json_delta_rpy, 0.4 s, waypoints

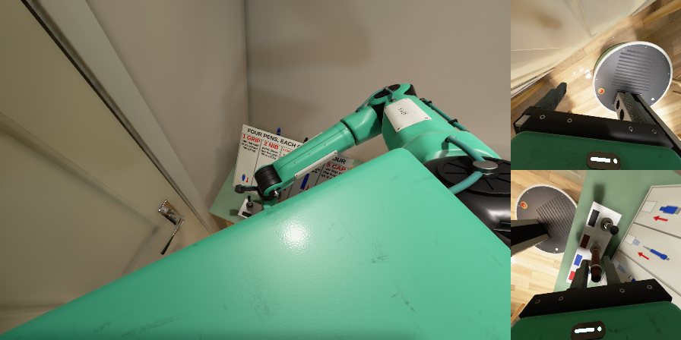R 346 -186 921, 1 0 -100, 96 -28 1, 29. L 130 289 706, 0 0 -100, 0 -100 0, 110. Base. Head -26 60. Camera 112 -29 1675, 45 -22 -87, -43 -90 0

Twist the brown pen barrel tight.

{"right": {"position": {"x": 0.8, "y": 0.7, "z": 0.2}, "rotation": {"roll": -0.2, "pitch": 0.2, "yaw": 18.4}}, "left": {"position": {"x": 0.1, "y": 0.2, "z": 0.0}}, "base": {"forward": -0.1, "left": 0.0, "turn_left": 0.0}}
